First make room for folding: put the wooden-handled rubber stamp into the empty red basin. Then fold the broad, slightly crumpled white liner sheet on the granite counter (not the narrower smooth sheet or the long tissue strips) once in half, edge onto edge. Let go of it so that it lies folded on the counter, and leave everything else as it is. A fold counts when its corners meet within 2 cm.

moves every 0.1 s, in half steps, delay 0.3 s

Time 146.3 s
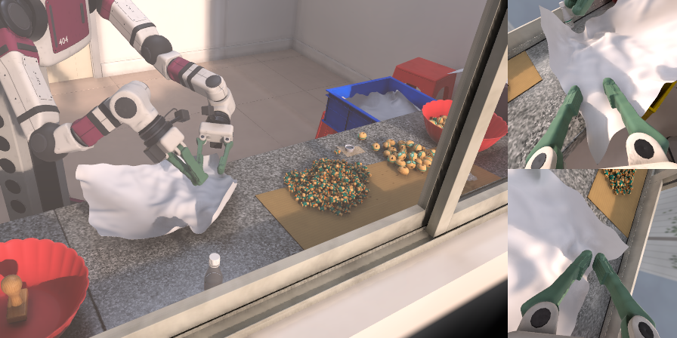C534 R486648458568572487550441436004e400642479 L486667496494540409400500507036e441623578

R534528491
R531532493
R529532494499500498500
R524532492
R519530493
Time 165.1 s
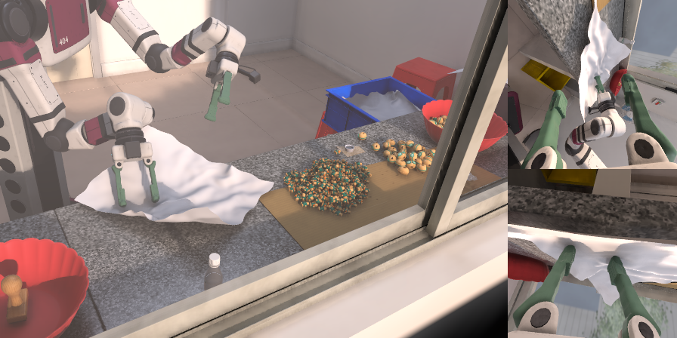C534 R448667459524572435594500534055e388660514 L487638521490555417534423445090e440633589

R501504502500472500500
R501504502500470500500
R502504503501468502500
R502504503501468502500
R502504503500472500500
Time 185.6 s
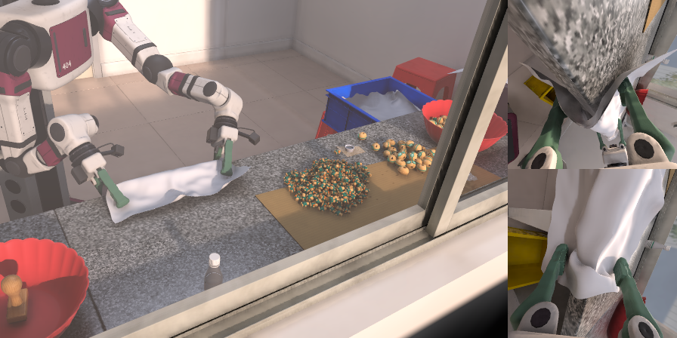C534 R437677466562564454536425444075e362681512 L492677501498559419535425444075e441637577

R499510506501498497500 L496514509499502503500
R499508506501498497500 L496512509498502504500
R499508506500498496500 L497510507497502502500
R499506503499498498500 L497510507498502501500
hold
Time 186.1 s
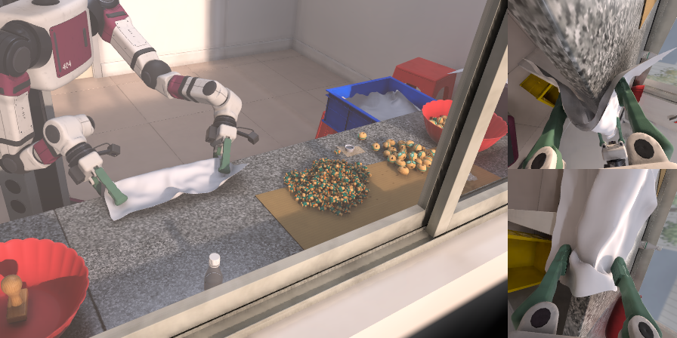C534 R436676467567559454533422447067e358681517 L491676503496554416533421448068e440643580

hold
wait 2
L501510502
R502508499e490490504 Le504488500
Re486480508 L501512502e504476500
R501508502503500501500e484472512 Le504466500
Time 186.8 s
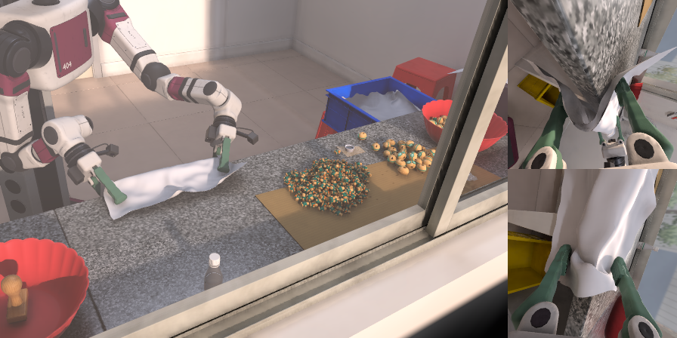C534 R435676467568557454533421449067e357680518 L491676503496552415532420449067e439644580

Re482468513 Le506460499
R502508499e483466511 L499510503e508458497
Re488472507 Le508462497
R502506499 Le508472497
hold
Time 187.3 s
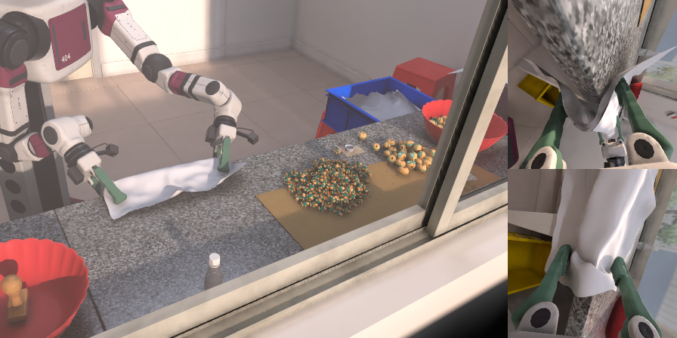C534 R435676468568557454532421449067e353673522 L491676503496552415532420450067e441635580

hold
hold
hold
R500506500502500503493 L500510500504500502493
R498506501504502502490 L500510500504500502490
R498504504502500499500 L499508503503500501500
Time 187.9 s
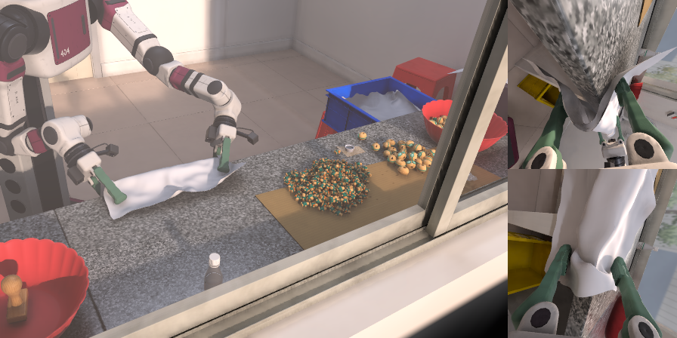C534 R435676468568557454532420449067e352671522 L491676503496552415532420449067e441632580

R498502504501496497490 L498508504500500500490
R498500504500494496500 L497506507498500501490
R496502505499494494490 L495508510499502503490
R498504504499494494490 L496508509498502501490
R498502504499494494490 L498508508500500500490
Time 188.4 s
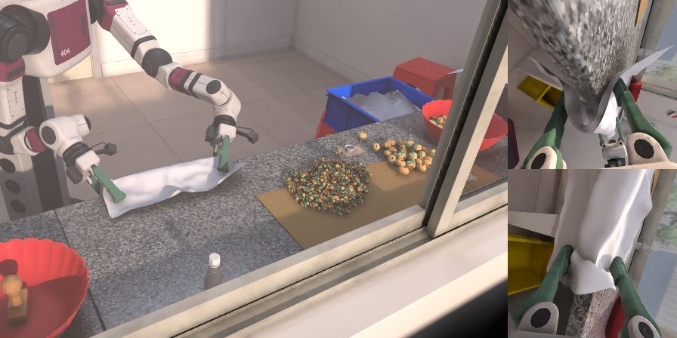C534 R434676468570555455532419450058e350670523 L490675503497551414531418451057e440634581

R499498506499494494490 L496510509498500501490
R500496504497494492500 L496510509498500501490
R499498503496494493490 L496510509497500499500
R499500503496494493490 L498510508497502499500
R498500504496492493490 L498508508497502499495
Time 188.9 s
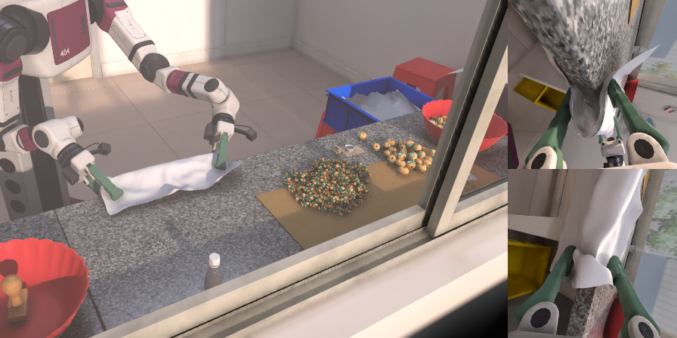C534 R434675470577549458529416454048e345669525 L490674505497547412528416455039e438639583

R498502504497494495500 L498506508496500498500
hold
R500504500502498499500 L501508502501500502500
hold
hold
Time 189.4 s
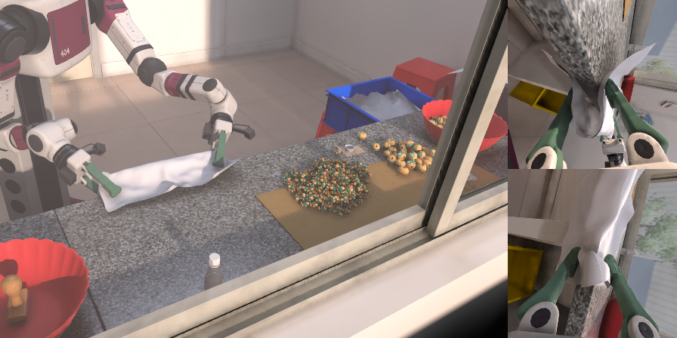C534 R433674471581542460526412459035e341668526 L489673506498542409525412459034e435643585

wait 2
R502504499
L501510502
R502506499e498488504 Le504486502
Re496480505 Le506478501
Re496478505 Le506476501
Re498480504 Le507476500
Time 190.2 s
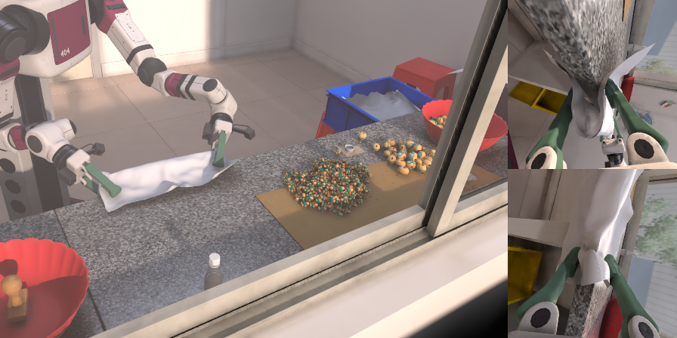C534 R433673471582542461526412459035e340667526 L489673506498542409526412459034e436641585

Re498478504 Le507470500
Re498476504 Le510468501
Re497478502 Le512464500
Re498478501 Le513462499
Re498480501 Le515460498
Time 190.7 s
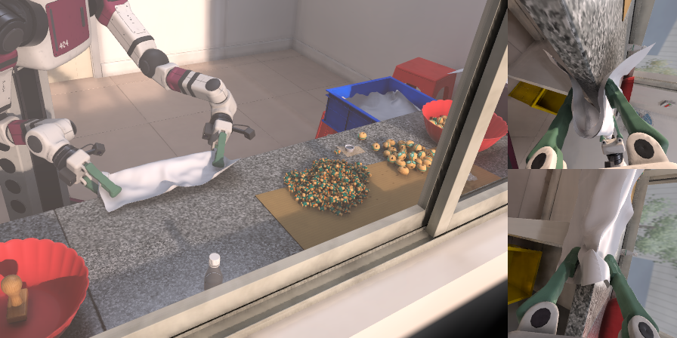C534 R433673471582542461526412459035e339660527 L489673506498542409525412459034e438634585

R501504497e498482501 Le518458496
Re497488499 L501508502e521454492
Le516466495
R502504499 L502508503e504480500
Le501492502
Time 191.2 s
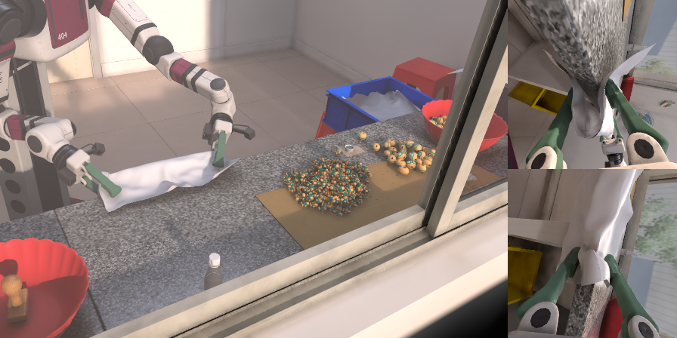C534 R433673471582542461526412459035e338655527 L489673506498542409525412459034e442623583

hold
hold
hold
R502504499500500500490 L500508504501500502490
R499502503500496500500 L497506507
R495500508501492497490 L496504512501500502490
